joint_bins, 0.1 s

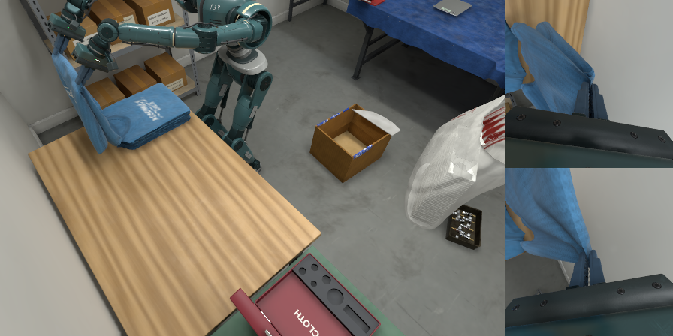R joints 111 14 -99 52 -100 65 -46, 728 -118 1187, 70 -1 -71, 71 -3 70, 5. L joints 108 14 -94 48 -93 59 -58, 737 94 1182, 69 -19 -70, 71 -1 70, 4. Torso joints 397. Base. Camera 900 1156 1871, -40 -45 -80, -74 67 0

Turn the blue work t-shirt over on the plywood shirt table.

127 130 127 132 127 128 131 0 127 131 127 133 127 127 131 0 128 128 128 128
